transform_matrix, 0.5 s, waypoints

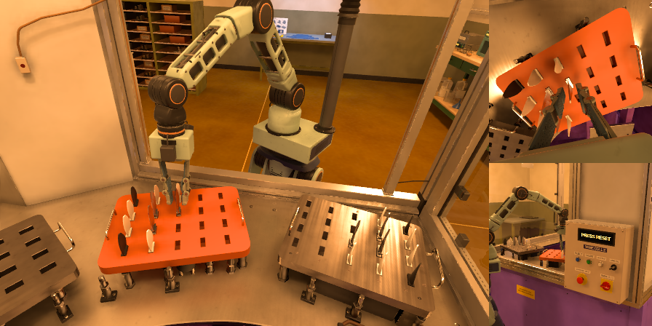R 609 28 155, 9 7 -99, -61 79 0, 29. Base. Camera 946 520 637, -66 -52 -54, -63 77 3
matrix: -0.788 -0.609 0.091 0.609 -0.605 0.793 0.066 0.028 -0.112 -0.003 -0.994 0.155; gripper: 0.029
base: 0.000 0.000 0.000

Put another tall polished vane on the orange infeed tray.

matrix: -0.790 -0.606 0.093 0.608 -0.603 0.795 0.064 0.030 -0.113 -0.006 -0.994 0.178; gripper: 0.030
base: 0.000 0.001 0.000
